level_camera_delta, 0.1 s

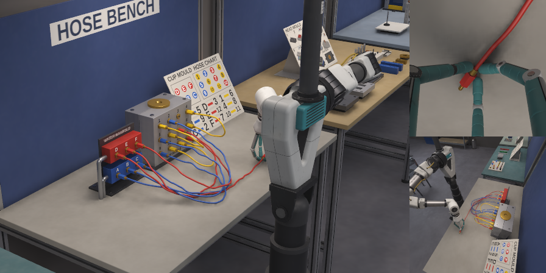R 230 1146 2396, -1 96 28, -91 -13 39, 12, tips 0 -14 199, 6 4 200, -14 8 200. Base. Camera 1159, 0 40 92, 100 0 0

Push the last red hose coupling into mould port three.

R500477500500499500497t500499501i495496500m500500500 B500500500
